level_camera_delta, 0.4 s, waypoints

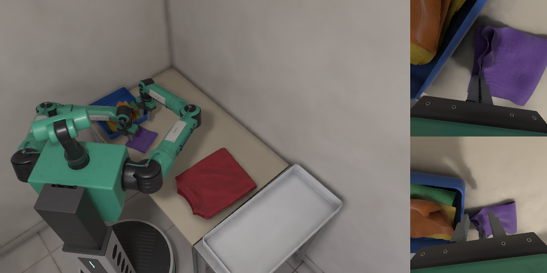R -347 1470 1287, -15 96 -25, 86 0 -51, 40. L -425 1519 1170, 0 100 0, 93 0 -37, 3. Base. Camera 1543, 0 79 61, 100 0 0

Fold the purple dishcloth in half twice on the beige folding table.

R500500500 L509487496500500500503 B500500500
